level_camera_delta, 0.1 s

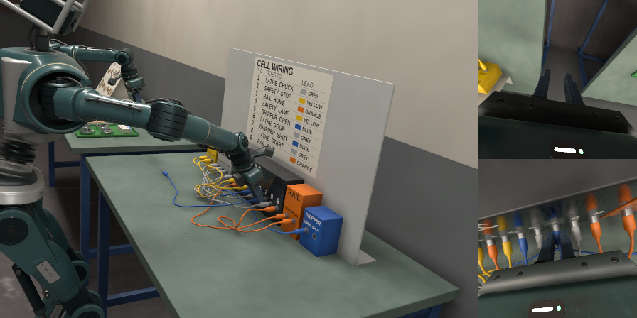R 121 512 1277, 45 86 23, 47 0 -88, 13. L -379 378 1828, 28 95 15, -47 0 88, 28. Base. Camera 572, 3 29 96, 99 -11 0

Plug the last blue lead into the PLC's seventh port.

R499500500500500500515 L500500500 B500500500
